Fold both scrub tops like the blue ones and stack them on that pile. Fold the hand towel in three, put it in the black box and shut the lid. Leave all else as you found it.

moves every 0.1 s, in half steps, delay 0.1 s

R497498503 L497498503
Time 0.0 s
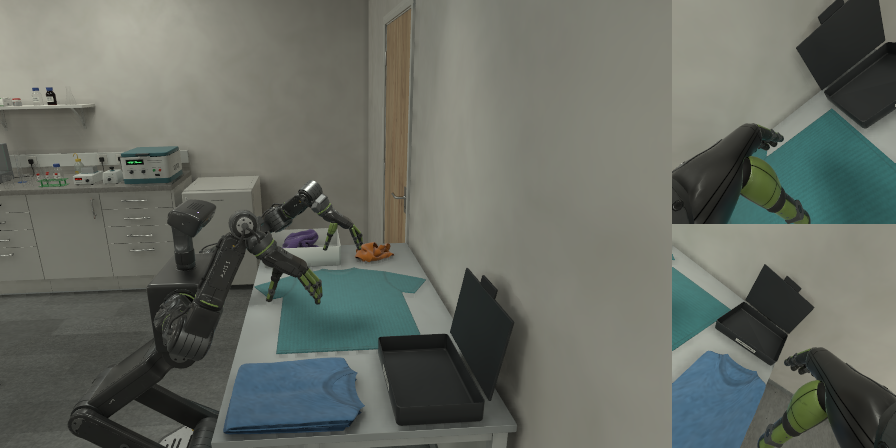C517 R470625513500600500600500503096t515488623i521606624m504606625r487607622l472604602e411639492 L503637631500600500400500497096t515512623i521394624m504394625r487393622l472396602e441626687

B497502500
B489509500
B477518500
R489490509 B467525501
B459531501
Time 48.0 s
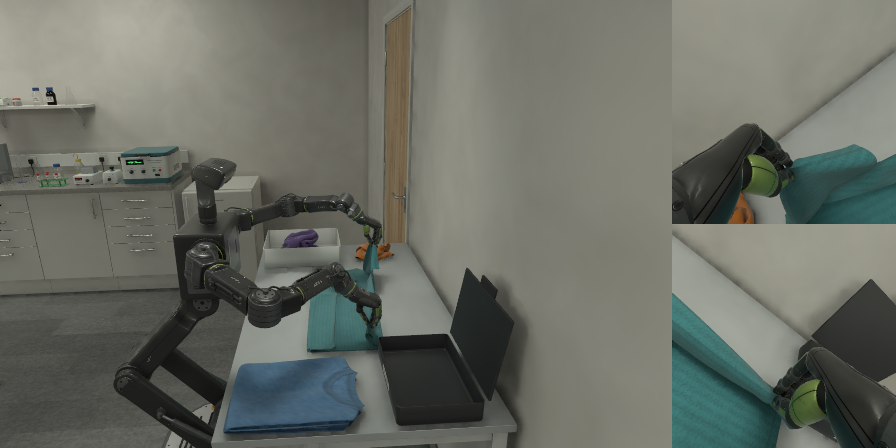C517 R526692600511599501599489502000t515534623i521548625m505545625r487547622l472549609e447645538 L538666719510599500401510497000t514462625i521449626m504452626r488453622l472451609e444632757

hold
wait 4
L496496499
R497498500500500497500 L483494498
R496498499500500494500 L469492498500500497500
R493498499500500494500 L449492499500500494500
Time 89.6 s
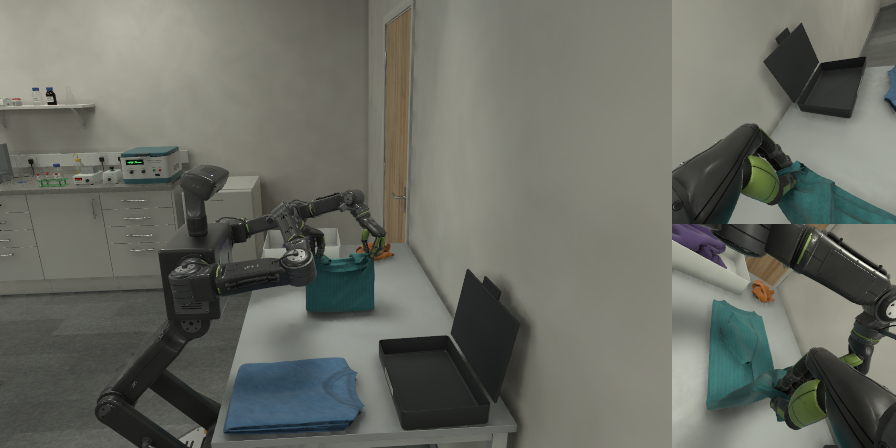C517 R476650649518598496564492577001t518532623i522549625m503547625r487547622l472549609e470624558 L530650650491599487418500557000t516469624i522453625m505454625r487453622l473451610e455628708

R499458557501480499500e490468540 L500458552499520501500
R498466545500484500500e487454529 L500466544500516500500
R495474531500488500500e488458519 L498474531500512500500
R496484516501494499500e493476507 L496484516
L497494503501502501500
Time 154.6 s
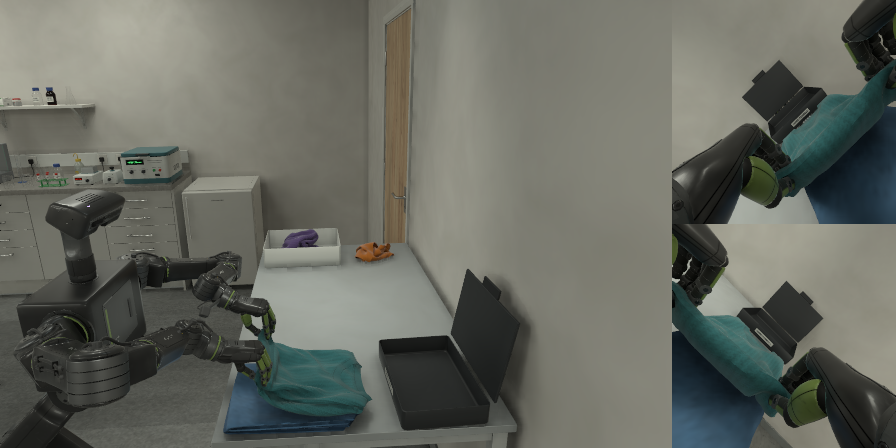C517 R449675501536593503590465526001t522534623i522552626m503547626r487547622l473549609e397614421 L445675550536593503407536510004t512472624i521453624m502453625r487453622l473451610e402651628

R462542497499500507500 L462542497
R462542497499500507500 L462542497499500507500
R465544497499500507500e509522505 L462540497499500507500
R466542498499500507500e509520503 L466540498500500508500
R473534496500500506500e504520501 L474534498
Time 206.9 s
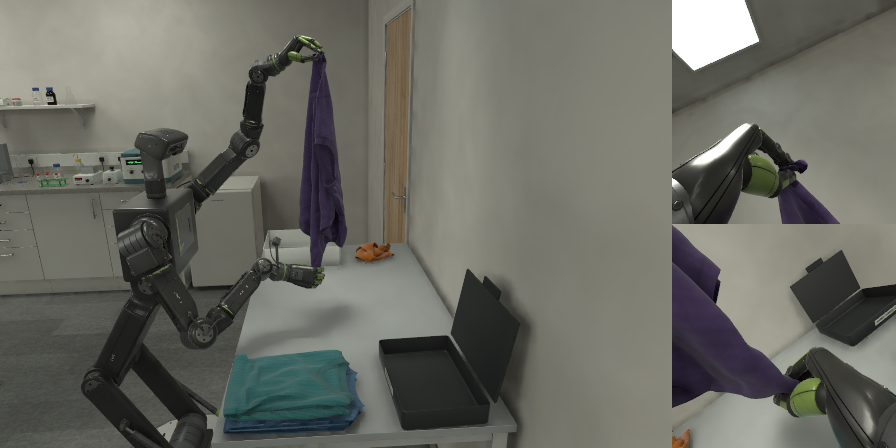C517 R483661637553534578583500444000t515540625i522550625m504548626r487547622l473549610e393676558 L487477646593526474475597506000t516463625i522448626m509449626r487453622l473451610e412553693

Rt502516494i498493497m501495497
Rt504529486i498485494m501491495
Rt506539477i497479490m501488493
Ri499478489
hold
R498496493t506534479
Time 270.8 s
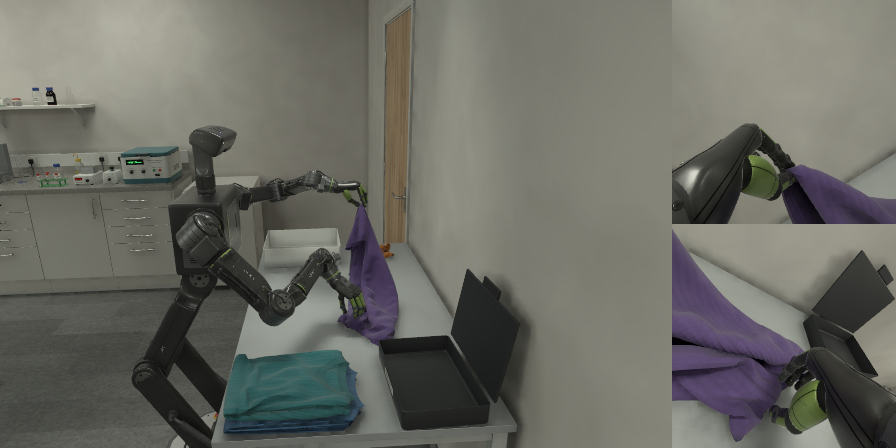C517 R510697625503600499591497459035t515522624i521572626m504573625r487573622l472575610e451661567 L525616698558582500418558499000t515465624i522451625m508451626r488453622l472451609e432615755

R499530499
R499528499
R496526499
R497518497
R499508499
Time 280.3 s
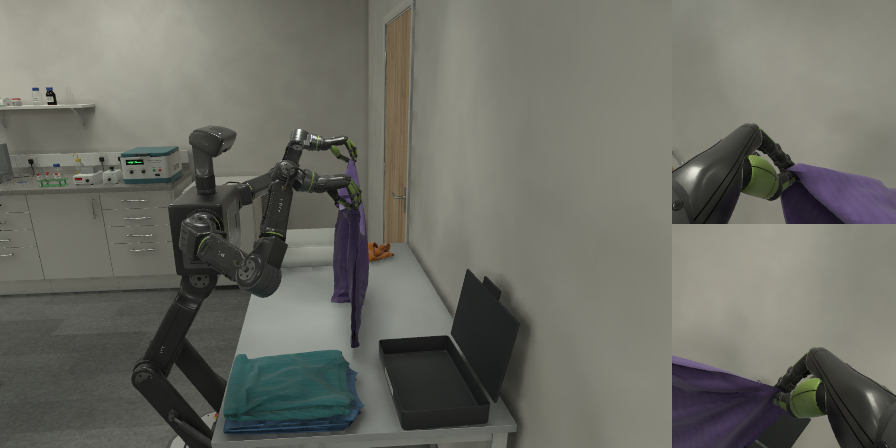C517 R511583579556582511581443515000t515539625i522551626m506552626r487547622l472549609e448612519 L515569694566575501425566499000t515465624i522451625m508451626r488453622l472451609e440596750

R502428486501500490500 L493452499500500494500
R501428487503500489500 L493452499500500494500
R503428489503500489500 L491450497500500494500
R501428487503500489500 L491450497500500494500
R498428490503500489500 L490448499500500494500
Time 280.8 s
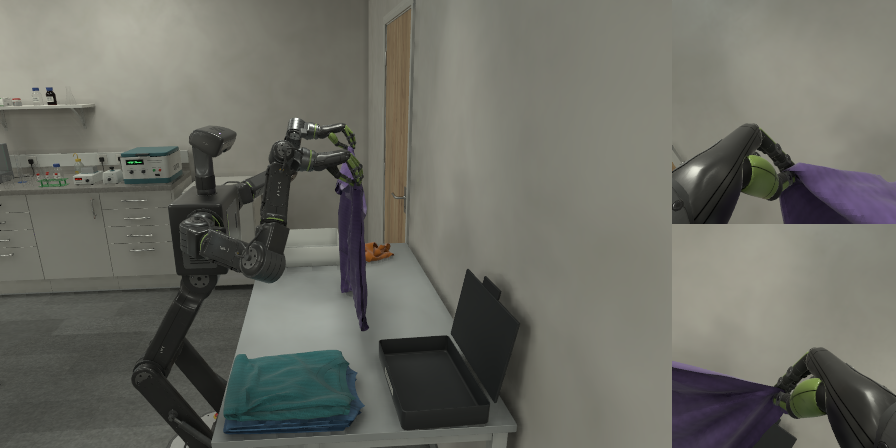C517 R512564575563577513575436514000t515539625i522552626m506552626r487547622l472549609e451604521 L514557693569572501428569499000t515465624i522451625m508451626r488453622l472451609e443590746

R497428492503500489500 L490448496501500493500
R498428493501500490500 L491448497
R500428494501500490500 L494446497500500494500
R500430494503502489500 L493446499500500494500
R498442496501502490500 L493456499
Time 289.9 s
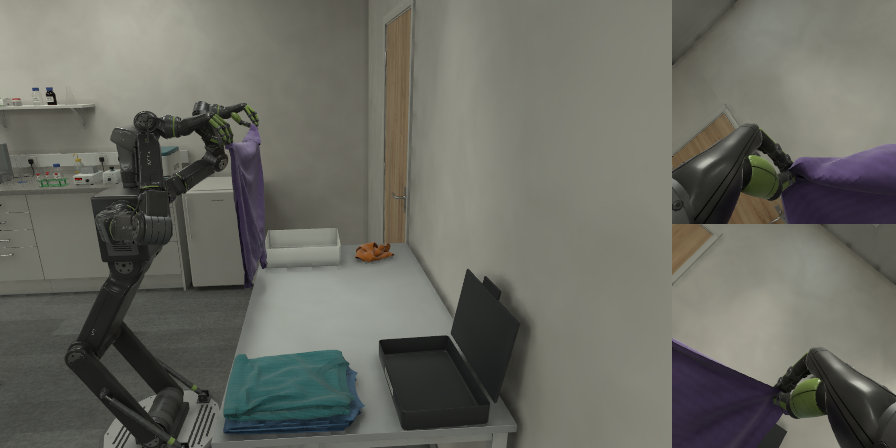C517 R419539599573567514566426512000t515539625i522552626m506552626r487547622l472549609e372591553 L417539731574567500433574499000t515465624i522451625m508451626r488453622l472451609e361582781

hold
hold
hold
hold
hold
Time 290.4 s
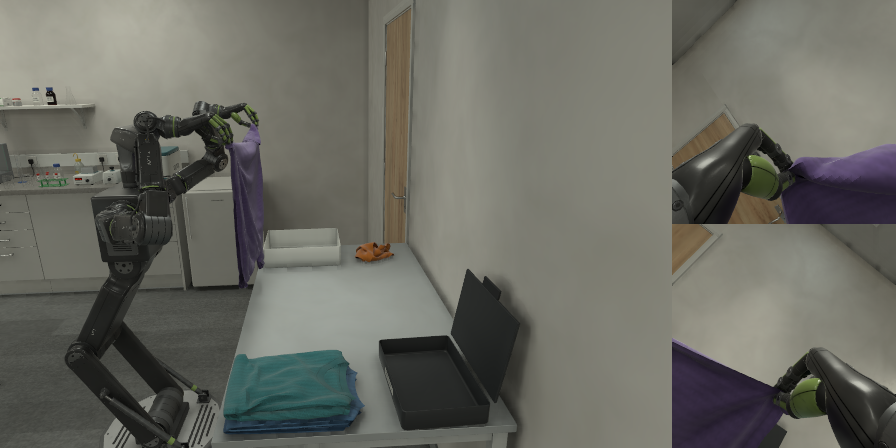C517 R419539599573567514566426512000t515539625i522552626m506552626r487547622l472549609e372591553 L417539731574567500433574499000t515465624i522451625m508451626r488453622l472451609e361582781

hold
hold
hold
hold
hold
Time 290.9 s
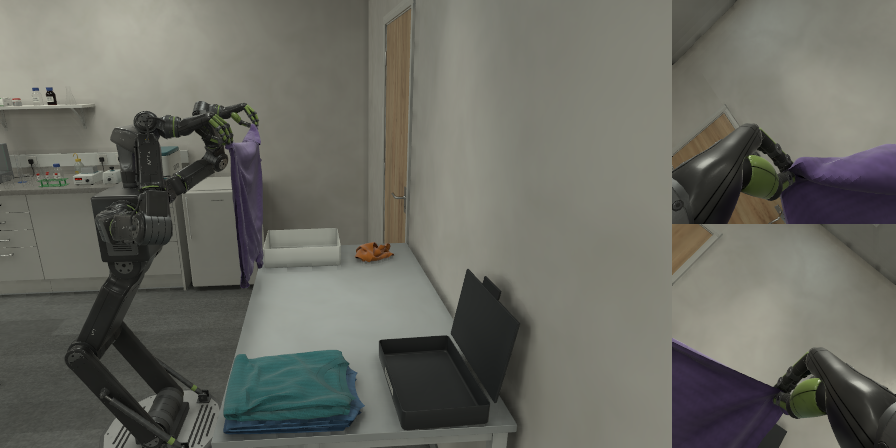C517 R419539599573567514566426512000t515539625i522552626m506552626r487547622l472549609e372591553 L417539731574567500433574499000t515465624i522451625m508451626r488453622l472451609e361582781

hold
hold
hold
hold
hold
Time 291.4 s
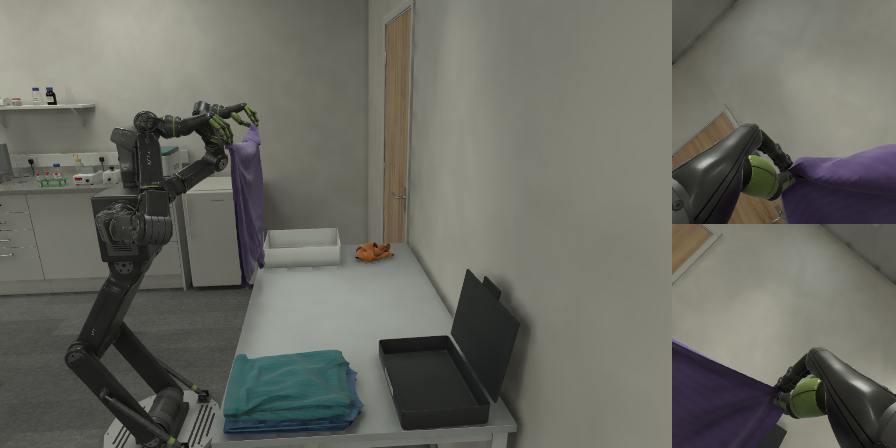C517 R419539599573567514566426512000t515539625i522552626m506552626r487547622l472549609e372591553 L417539731574567500433574499000t515465624i522451625m508451626r488453622l472451609e361582781

hold
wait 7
R489506500 L484506502
R480516501 L472518504
R473528499500498500500 L460532504501498499500
R470538499500496500500 L453542503501496499500
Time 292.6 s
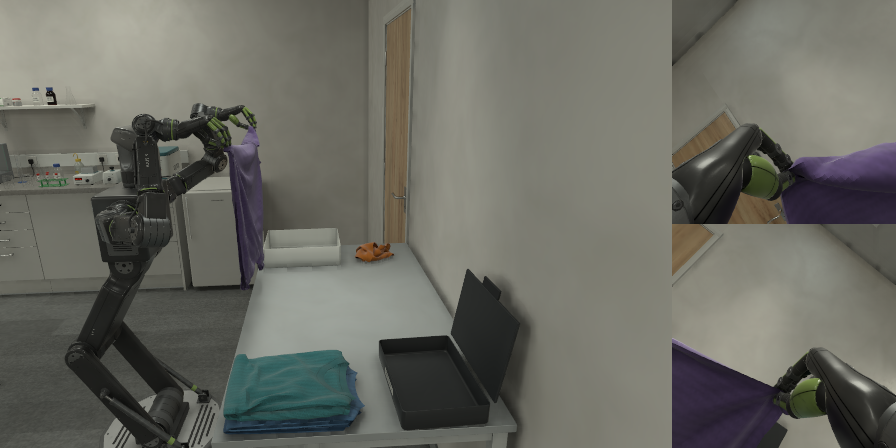C517 R416542599573567514566426512000t515539625i522552626m506552626r487547622l472549609e372592552 L414542732574567501433574499000t515465624i522451625m508451626r488453622l472451609e359583783

R473548499 L458552501
R479554499500498503500 L469558501499498501500
R484558499 L482562499499500504500
R492560500499498504500 L490562499500500506500
R510556501499498507500 L510554501500500506500
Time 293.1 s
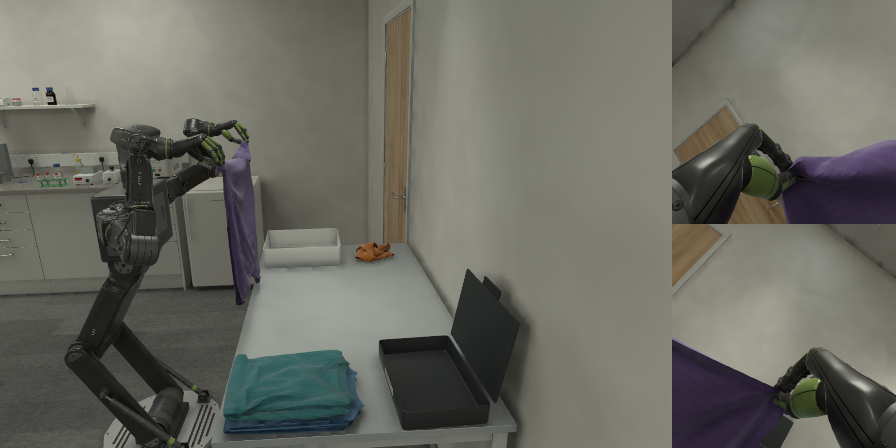C517 R411556599572568515566426514000t515539625i522552626m506552626r487547622l472549609e366603546 L406557732574568502432574497000t515465624i522451625m508451626r488453622l472451609e352591789

R531546502 L528544502500500506500
R550534503 L548534502
R557524504499500501500 L561524500e511516497
R558522503500500503500 L564522500501500501500e511512497
R555524503 L558522503e513514495
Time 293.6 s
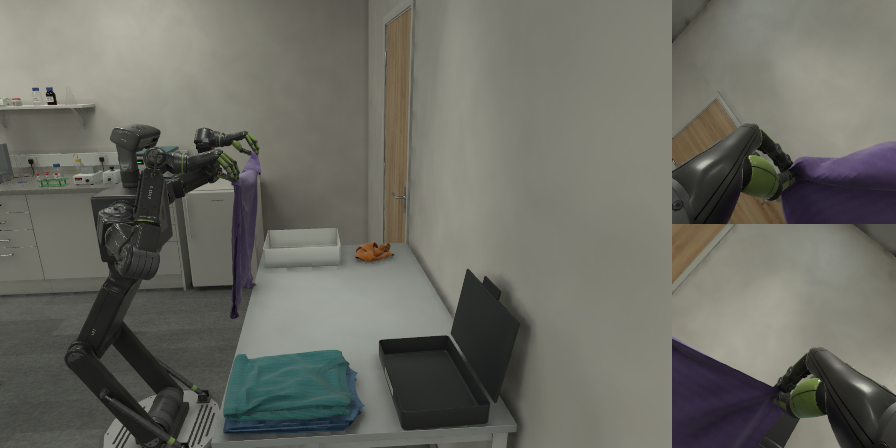C517 R421567600570570516569429515000t515539625i522552626m506552626r487547622l472549609e364612545 L416567732571570502430571497000t515465624i522451625m508451626r488453622l472451609e351597791

R554524501499500501500 L555524503499500501500
R555524503 L555524503499500501500
R558528503 L557528501
R558530503500500503500 L555526503501500501500
R555530503 L554528501500500503500
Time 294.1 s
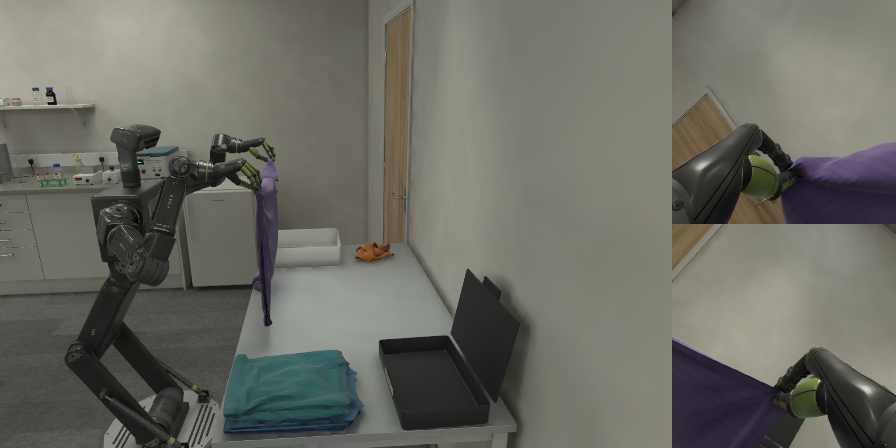C517 R439575600568572515570430515000t515539625i522552626m506552626r487547622l472549609e368618548 L434575733570572502428570497000t515465624i522451625m508451626r488453622l472451609e355601789

R552532503 L552530503
R551534501500502500500 L551532501
R551536504 L551534501500500500500
R551536504500500500500 L552536503
R551538504 L554538504500500500500e515516490
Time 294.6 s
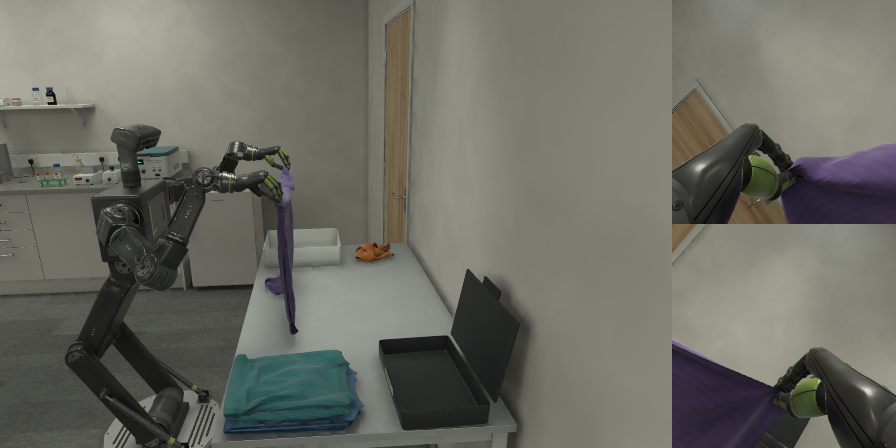C517 R454585601567573515572432515000t515539625i522552626m506552626r487547622l472549609e371623552 L449585733568573502427568497000t515465624i522451625m508451626r488453622l472451609e360606786

R550538503500500500500 L551538501e517514488
R547540503 L548538502500500500500e518518487
R547542500499500501500 L545540502e518518484
R548540499 L545540502500500500500e517520485
R548540499 L547540500500500500500e518518484
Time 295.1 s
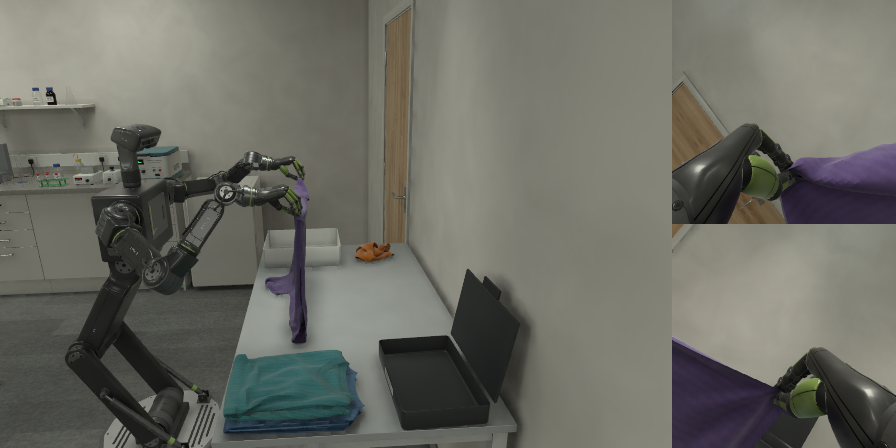C517 R468596602565574515573433516000t515539625i522552626m506552626r487547622l472549609e374628557 L463596734568574502426568497000t515465624i522451625m508451626r488453622l472451609e364611783

R547546500 L548548502e524518481
R544536500 L548538502500500500500e521520481
R545542502 L545544502e521524478
R547538500 L545540502e522518477
R548546502 L545544502e522518477
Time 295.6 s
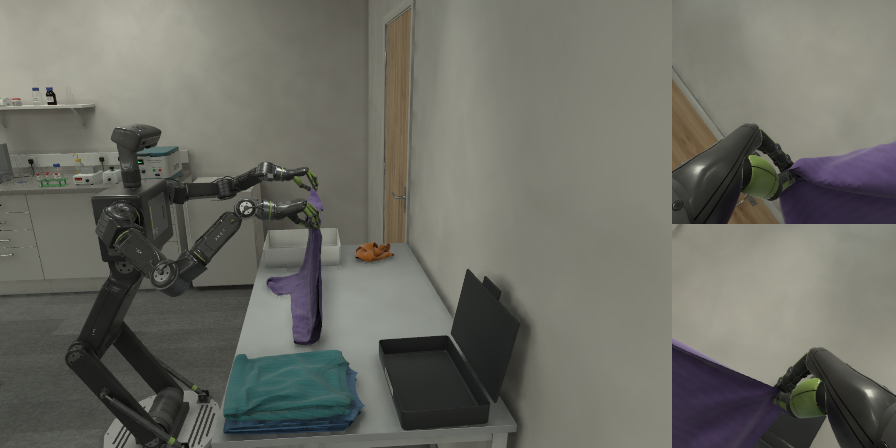C517 R481608602565574515573433516000t515539625i522552626m506552626r487547622l472549609e376632562 L477608734567574502426567497000t515465624i522451625m508451626r488453622l472451609e369616779

R547544503 L544544500
R544540503 L542540499
R534532502 L534534502
R523522499 L523524502
R508510500 L508512500
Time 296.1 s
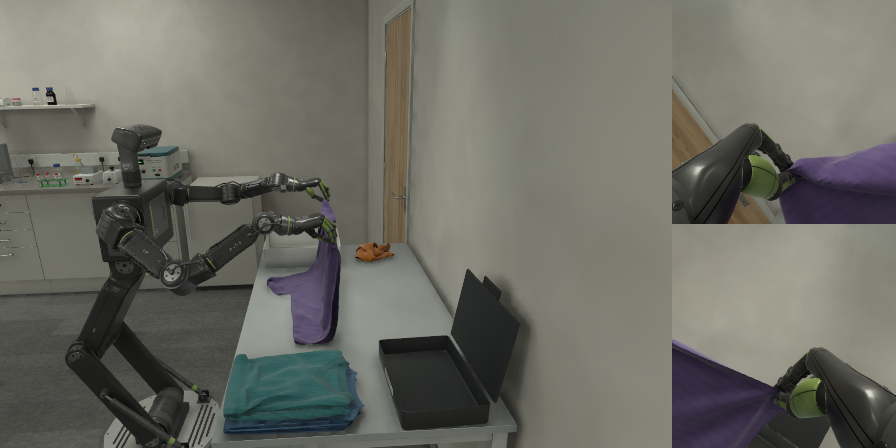C517 R494620603565574515573433516000t515539625i522552626m506552626r487547622l472549609e380635568 L489620735567574502426567497000t515465624i522451625m508451626r488453622l472451609e374621773

R500502500 L500502500
hold
hold
hold
hold
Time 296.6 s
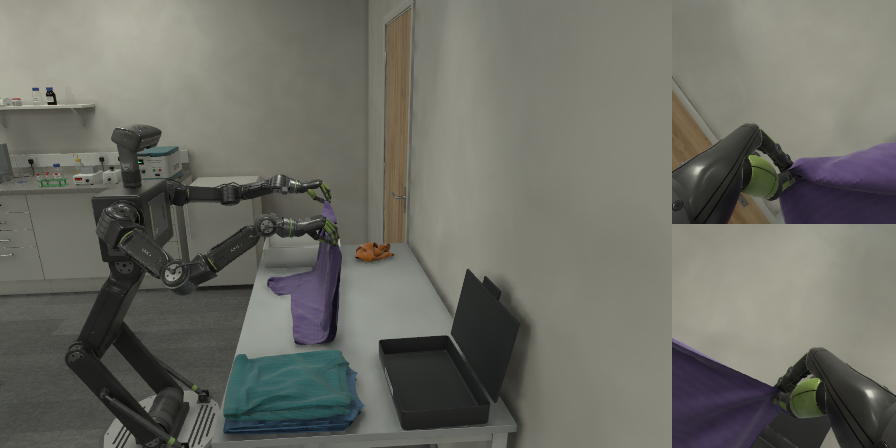C517 R494621603566574514572433515000t515539625i522552626m506552626r487547622l472549609e381635569 L489621735567574502426567497000t515465624i522451625m508451626r488453622l472451609e375622772

hold
L497496497
hold
hold
L497496500
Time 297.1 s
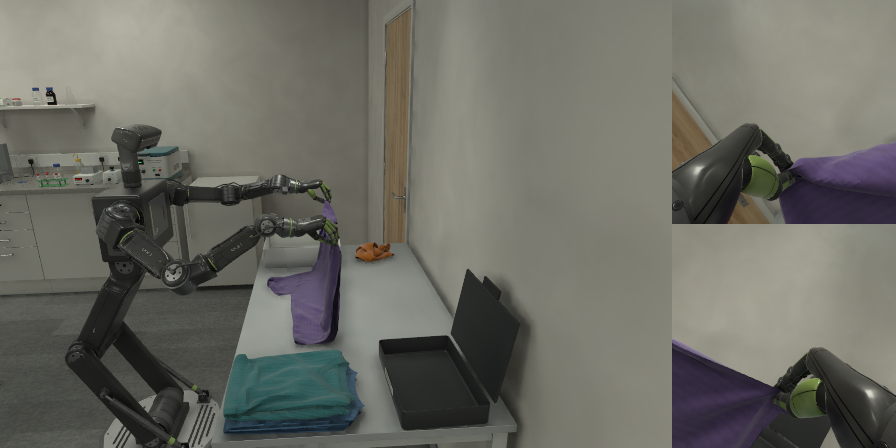C517 R494621603566574514572433515000t515539625i522552626m506552626r487547622l472549609e381635569 L490621734567574502426567497000t515465624i522451625m508451626r488453622l472451609e375622772

hold
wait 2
R494496500 L494498500 B501500500
R492496500 L492498500 B502500500
R490498499 L492498500 B503500500
R490498499 L490498499 B504500500
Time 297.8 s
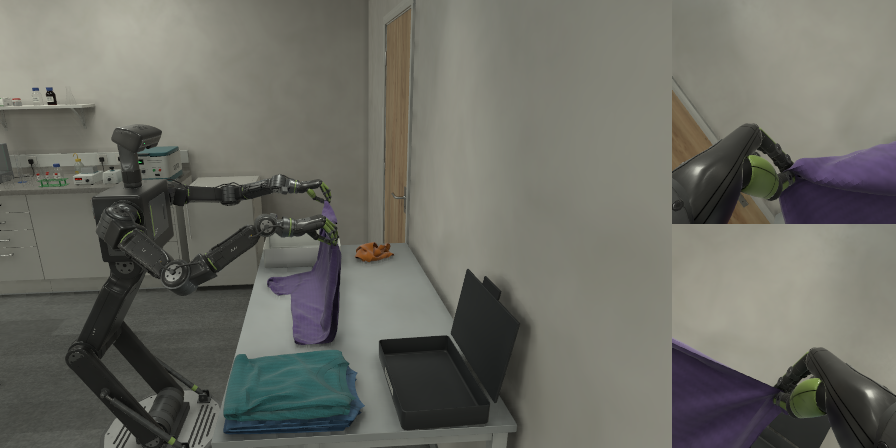C517 R494620603566574514572433515000t515539625i522552626m506552626r487547622l472549609e381635569 L489621734567574502426567497000t515465624i522451625m508451626r488453622l472451609e375622772

R487498499 L487496499 B506500500
R484498499 L484496499 B507500501
R482498499 L483498500 B507500501
R482498499 L482498499 B508500500
R477496498 L479496499 B509500500
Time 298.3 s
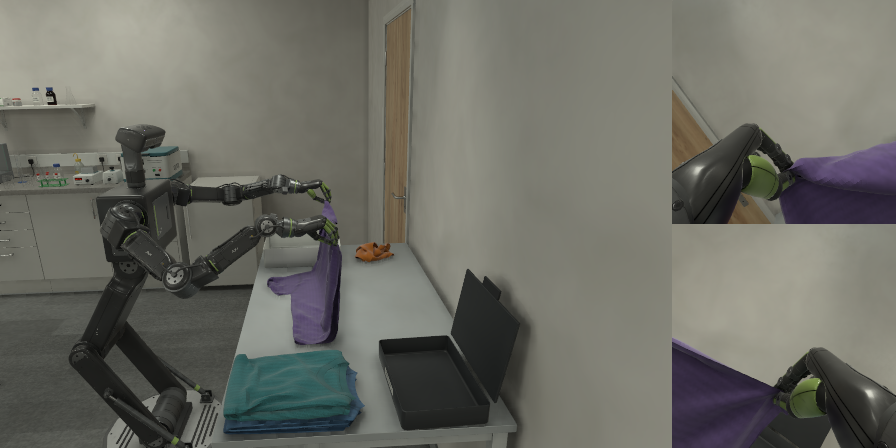C517 R494621603566574515572433516000t515539625i522552626m506552626r487547622l472549609e382636567 L489621735567574502426567497000t515465624i522451625m508451626r488453622l472451609e376622774

R477496498 L479496499 B510499501
R476498499 L476498499 B511499501
R474498498 L474498498 B512500500
R472498498 L474498498 B513500500
R470498499 L472498501 B513500501
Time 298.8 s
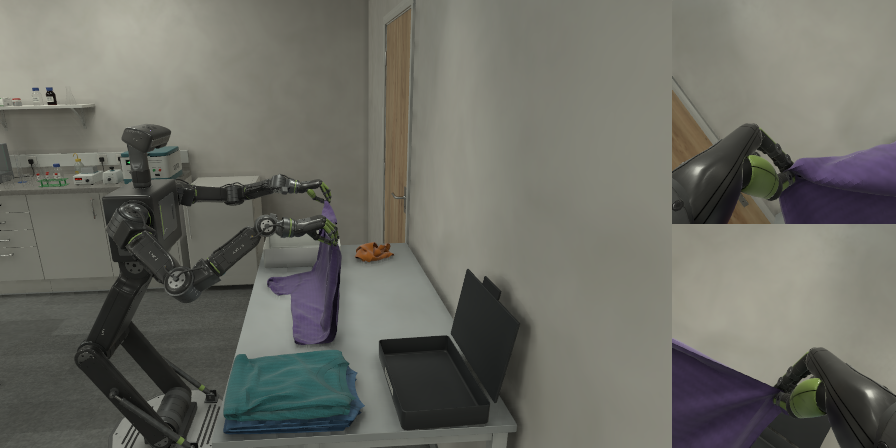C517 R494621602566574514572433516000t515539625i522552626m506552626r487547622l472549609e384638564 L489621734567574502426567497000t515465624i522451625m508451626r488453622l472451609e378623777

R470496499 L470498499e488492513 B514500501
R469498498 L469496498e483496515 B515500500
R467496499 L469496498e486498512 B515499500
R467500499 L469500498 B515499501
R465498497501502501500 L467498497 B516500501
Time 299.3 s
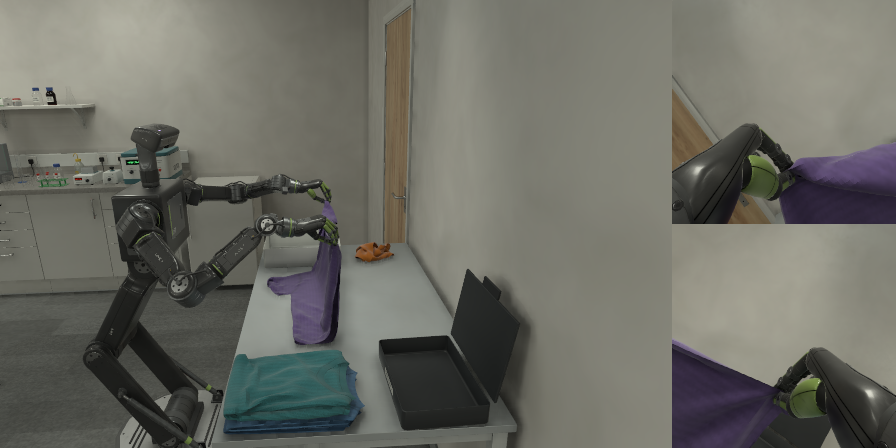C517 R494621603566574515572433516000t515539625i522552626m506552626r487547622l472549609e388641561 L490621735567574502426567497000t515465624i522451625m508451626r488453622l472451609e381622780

R465496497 L466496498 B517500501
R465496500 L466498501 B517500501
R465500500 L465498500 B517500501
R463498498 L463498498 B517500500
R462498497 L463496498 B517499500
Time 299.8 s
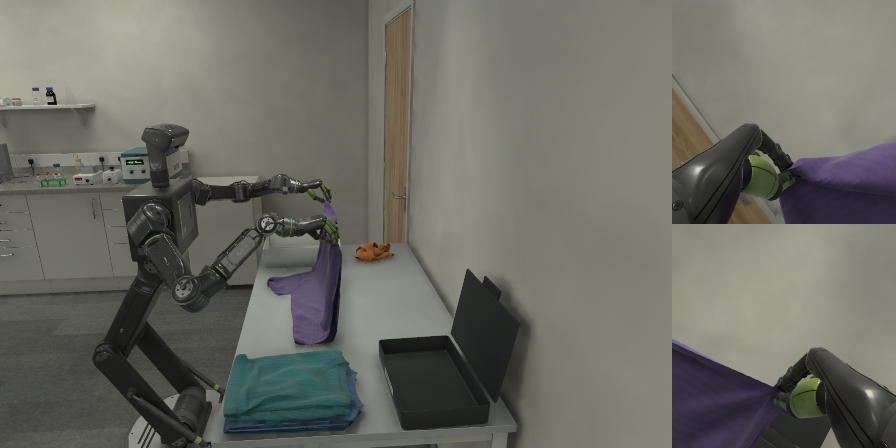C517 R495621603565574515573433515000t515539625i522552626m506552626r487547622l472549609e392643557 L490621735567574502426567497000t515465624i522451625m508451626r488453622l472451609e385622784

R463496498 L465498497 B517499501
R465498497 L466498498 B518500501
R465498497e477496481 L466498498500502500500 B518500501
R465498500 L466498501 B517500501
R465498500 L465498500 B517500501
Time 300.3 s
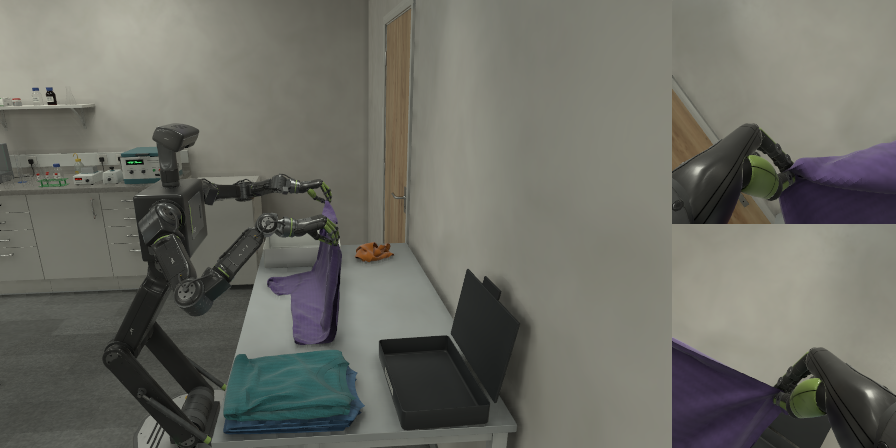C517 R495620603565574515573433515000t515539625i522552626m506552626r487547622l472549609e395643553 L490621735567574502426567497000t515465624i522451625m508451626r488453622l472451609e388622788

R463498498 L463496498 B517499501
R463498498 L466496498 B516499501
R467498497 L469498498 B515500500
R467498497 L469498498 B515500500
R467498499 L467498499 B515500501
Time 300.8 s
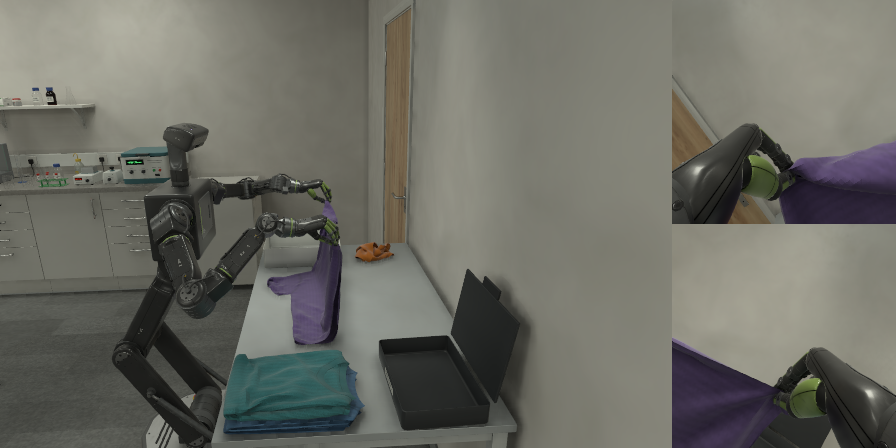C517 R495620603565574515573433515000t515539625i522552626m506552626r487547622l472549609e398642549 L490621735567574502426567497000t515465624i522451625m508451626r488453622l472451609e391620791

R470498499 L472498498 B515500501
R472498501 L473498499 B514500500
R473498499 L473498499 B513499500
R473496496 L473498496 B512499501
R473498496500502500500 L474496498 B511500501
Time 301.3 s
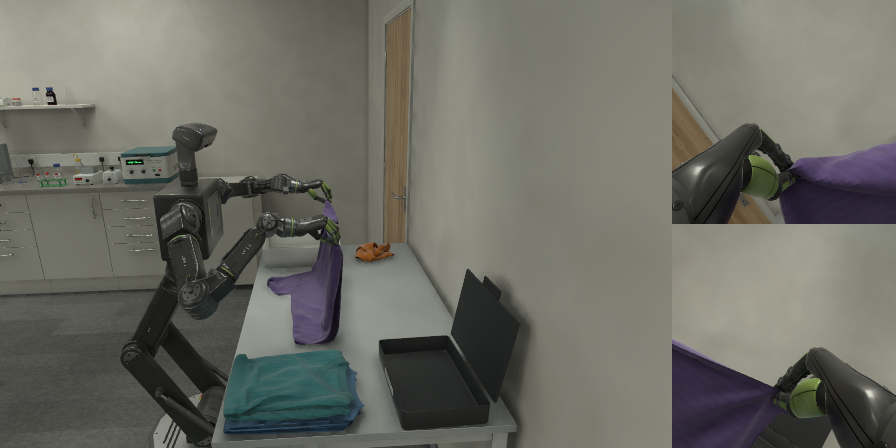C517 R495621603565574515573433516000t515539625i522552626m506552626r487547622l472549609e400642546 L490621735567574502426567497000t515465624i522451625m508451626r488453622l472451609e394619793

R476498499 L477498498 B511500500
R477498501 L479498502 B510500500
R482496499 L483498500 B509500501
R483498498 L483498498 B508500501
R483498500 L484498499 B507500500
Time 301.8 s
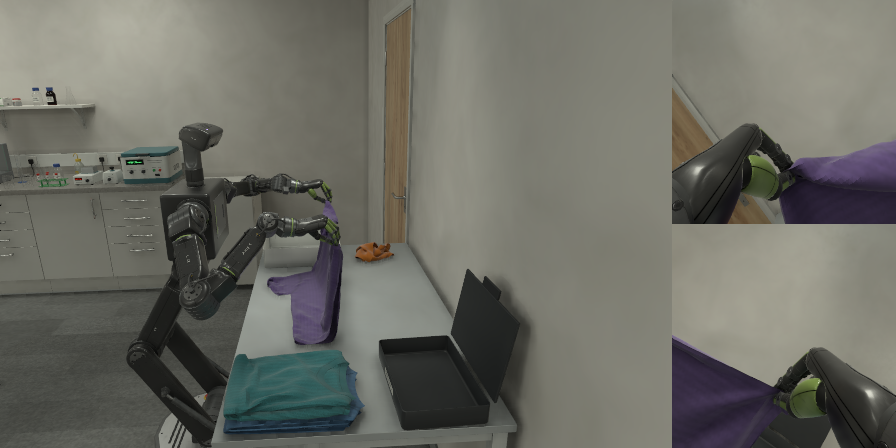C517 R496620603565574515573433515000t515539625i522552626m506552626r487547622l472549609e402641544 L490621735567574503426567497000t515465624i522451625m508451626r488453622l472451609e396617795

R484498499 L486496500 B506500500
R487498499 L487496499 B505500500
R492498500 L490498499 B504499500
R493498499
L494498500 B501500500
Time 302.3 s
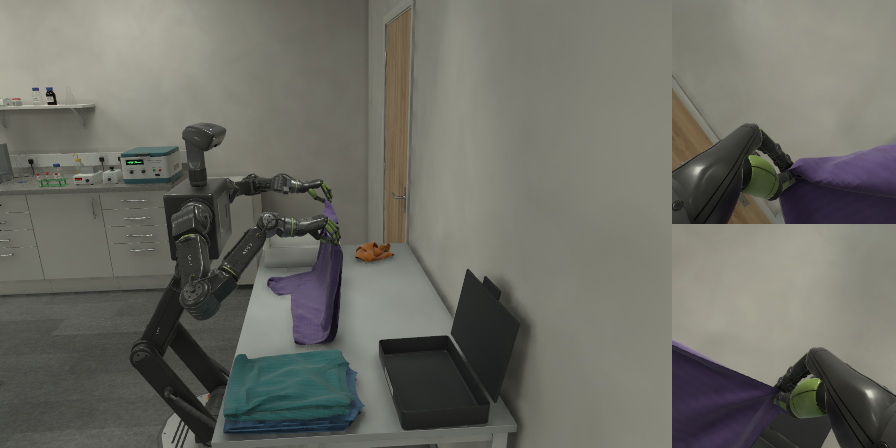C517 R496621603565574515573433515000t515539625i522552626m506552626r487547622l472549609e403640542 L491621735567574502426567496000t515465624i522451625m508451626r488453622l472451609e397616796

hold
R496496502
hold
hold
hold
hold
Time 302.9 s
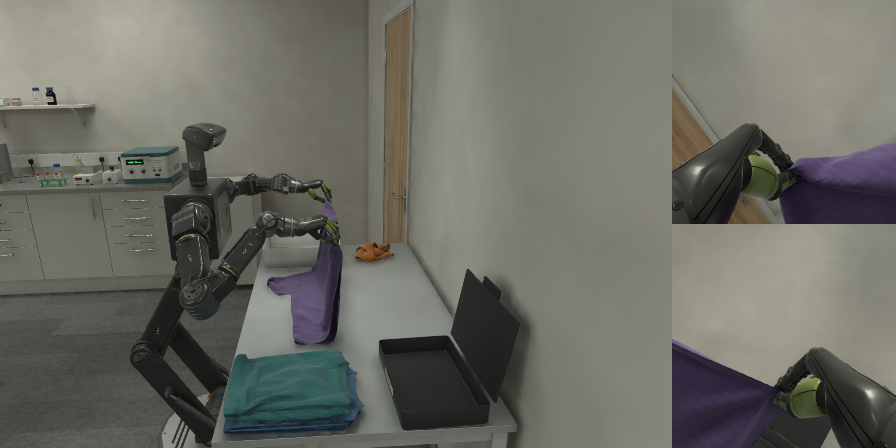C517 R495621603565574515573433515000t515539625i522552626m506552626r487547622l472549609e403640542 L490621735567574503426567497000t515465624i522451625m508451626r488453622l472451609e397616796

hold
hold
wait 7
R506506500500500503500 L507506501500500503500
R517516500499500504500 L518516501500500506500
R530526498497500509500 L534526502499500510500
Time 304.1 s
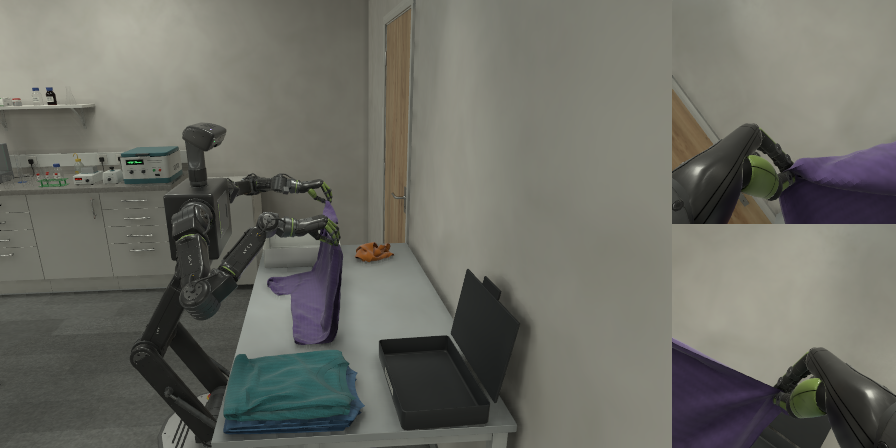C517 R496621603565575515573434515000t515539625i522552626m506552626r487547622l472549609e403640543 L491621735567575503425567497000t515465624i522451625m508451626r488453622l472451609e397616796

R540532496497500511500 L545534502499500513500
R544536497496500513500 L548536502499502513500
R544536500496500513500 L545538502500502511500
R541536500499500513500 L542538502500500511500
R541538497499500513500 L541538503500500514500
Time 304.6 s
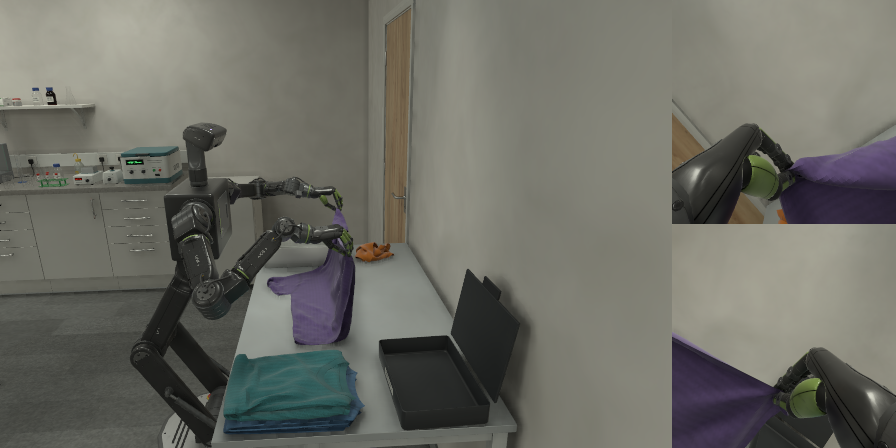C517 R507631602556582512580442517000t515539625i522552626m506552626r487547622l472549609e411642546 L503631735558581502419558497000t515465624i522451625m508451626r488453622l472451609e405621792

R542540496496502513500 L544536503500500514500
R542538499496502513500 L545536502499500513500
R544538500497500511500 L545536502499500513500
R542536502497500511500 L545536502499500513500
R544538503497500511500 L544536500500500511500e536504476
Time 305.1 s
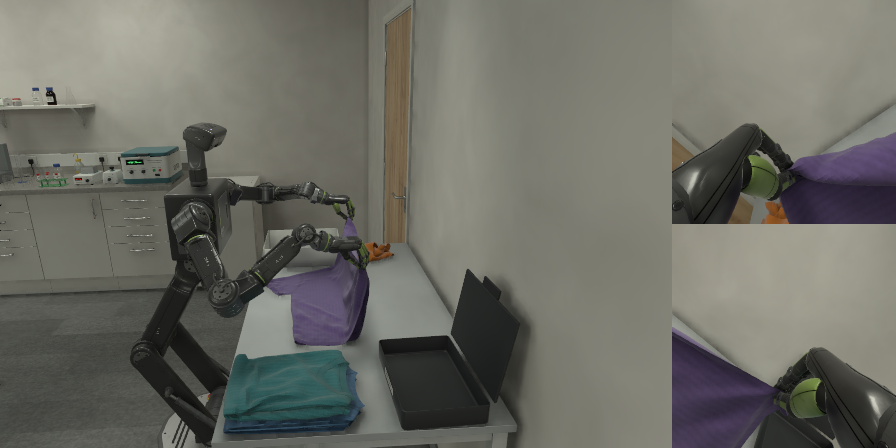C517 R518642602546588510586453518000t515539625i522552626m506552626r487547622l472549609e419644553 L515642736547588501412547497000t515465624i522451625m508451626r488453622l472451609e415626786

R545538502496500513500 L541534500500500511500
R544538500496500513500 L541534500500500514500
R544538500497500511500 L544538500500500514500
R545538502497500511500 L544538500500500511500
R545538502496500513500 L542540499500500511500
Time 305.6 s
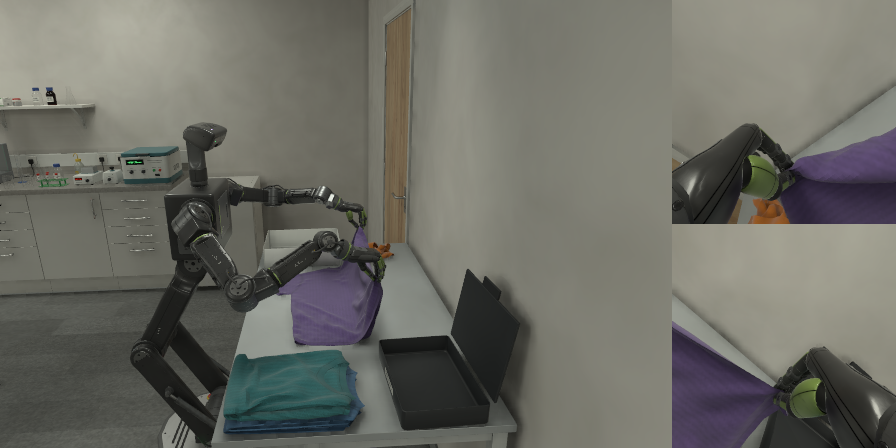C517 R531654603535593508591464519000t515539625i522552626m506552626r487547622l472549609e429644561 L527653736535594501406535497000t515465624i522451625m508451626r488453622l472451609e424627779

R542538502497500511500 L542538499499500513500
R542538502497502511500 L542538499499500513500
R542538502497502511500 L542538499500500511500
R544536503497500511500 L544538500500500511500
R541538503497500511500 L545538502500500511500
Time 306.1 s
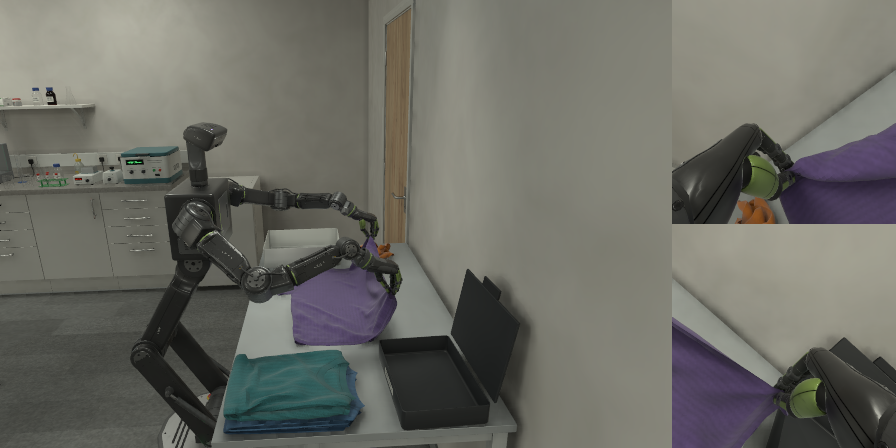C517 R543665603523597505595476519000t515539625i522552626m506552626r487547622l472549609e439642571 L539665736523597500403523497000t515465624i522451625m508451626r488453622l472451609e434629769

R541536503496500510500 L544538503499500510500
R534530502497500509500 L534530502500500508500
R523518502497500506500 L523520502500500506500
R508508500 L510508501
hold
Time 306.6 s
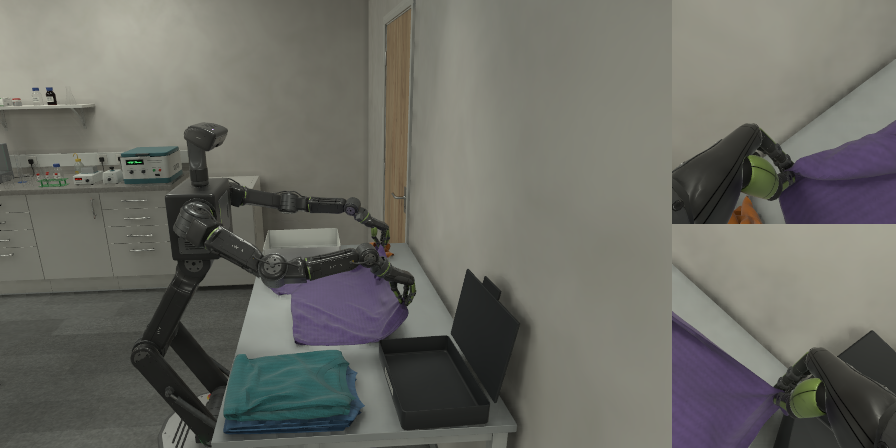C517 R553674604513599503597486520000t515539625i522552626m506552626r487547622l472549609e449636583 L549675736514599500401514497000t515465624i522451625m508451626r488453622l472451609e444628756

R496496499 L496496502501498499500
hold
hold
hold
hold
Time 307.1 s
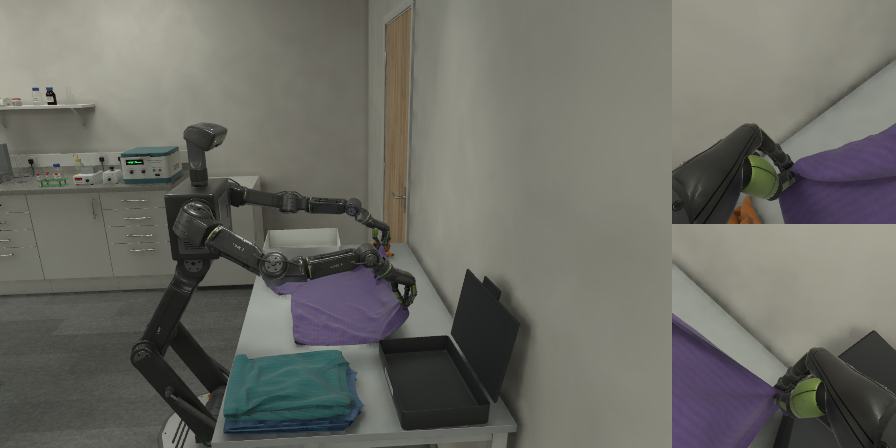C517 R554675603514599503597486520000t515539625i522552626m506552626r487547622l472549609e449636584 L550675737514599500401514496000t515465624i522451625m508451626r488453622l472451609e444628755

R497496500 L496496499
R497496500
hold
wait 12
R503506500 L500502500500504500500
R511516500 L504510501501508499500
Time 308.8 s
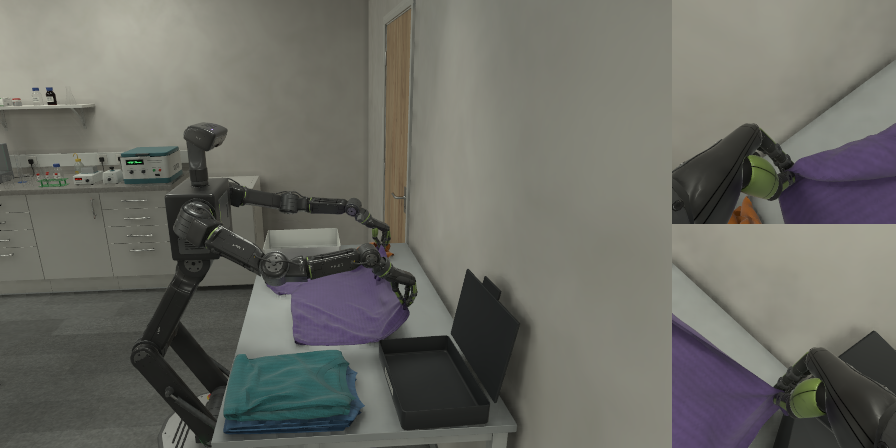C517 R554675603514599503597486520000t515539625i522552626m506552626r487547622l472549609e449636584 L550675736514599500401514497000t515465624i522451625m508451626r488453622l472451609e444628755

R520528502 L509518503503512497500
R523536502 L509522503503514497500
R517530502500502500500 L504518501504520496500
R506520503 L497510500505528494500
R494508500500502497500 L489502500505530494500
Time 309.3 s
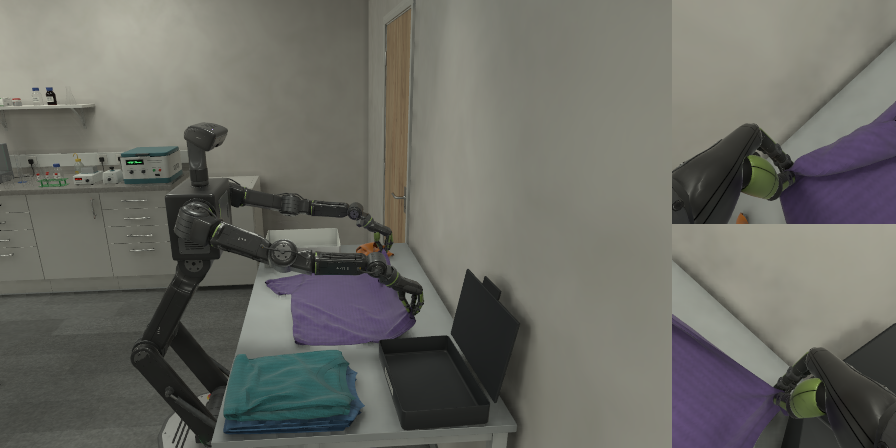C517 R560683604513599503597486520000t515539625i522552626m506552626r487547622l472549609e455630595 L553680737517599501402516512000t515465624i522451625m508451626r488453622l472451609e445630751

R484502499501504496500 L483500500505530494500
R477502498500504497500 L480496498507530496500
R476500499500502497500 L477496498507530496500
R477500501500502497500 L476496499506532497500
R479500502500502497500 L476498499506532497500
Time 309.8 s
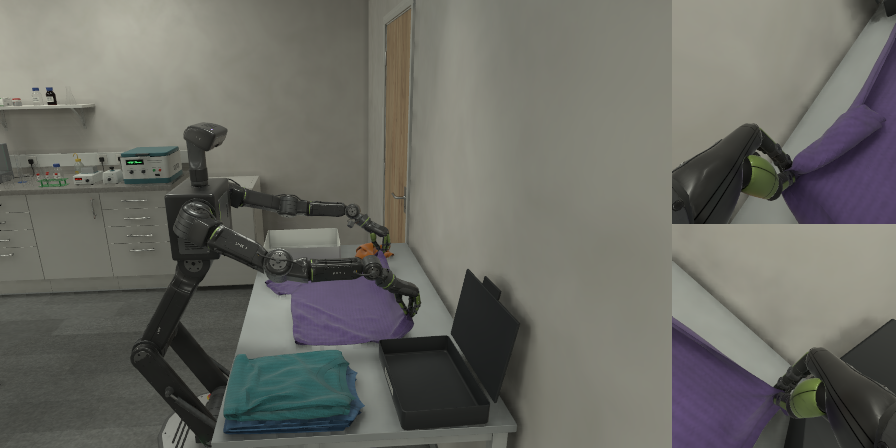C517 R557685604516599503597484517000t515539625i522552626m506552626r487547622l472549609e451636590 L549681737521598501410519540000t515465624i522451625m508451626r488453622l472451609e443632755

R480500501501502499500 L477498501506530497500
R482502499501502499500 L476502499507530498500
R480500498501502496500 L474500498507530498500
R479500499501502496500 L476498496507530498500
R480502498 L476498499507530498500
